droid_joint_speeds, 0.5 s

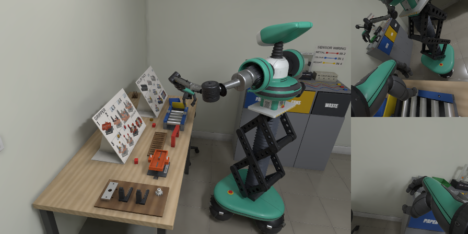R joints -11 39 9 134 -9 -76 85, 462 -399 1046, 61 -6 -79, 41 -82 38, 36, tips 15 21 124, 24 73 125, 6 73 125, -10 40 66, -21 39 60. L joints 38 79 -40 93 117 -93 -99, 366 378 993, 1 0 -100, 33 94 0, 36, tips 16 -21 124, 24 -72 126, 6 -72 125, -10 -40 66, -21 -39 60. Torso joints 333. Base. Camera -690 1448 1686, 66 -59 -47, -66 -75 3

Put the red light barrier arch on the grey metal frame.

[0.00, 0.00, 0.00, 0.00, 0.00, 0.00, 0.00, 0.62, 0.000, 0.000, 0.000, 0.000, 0.000, 0.000, 0.000, 0.000, 0.000, 0.000, 0.000, 0.000, 0.000, 0.000, 0.000, 0.00, 0.00, 0.00, 0.00, 0.00, 0.00, 0.00, 0.37, -0.002, 0.059, -0.001, -0.014, -0.055, -0.001, -0.001, 0.058, -0.077, 0.000, 0.000, 0.000, 0.000, 0.000, 0.000, 0.000, 0.000, 0.000, 0.000]
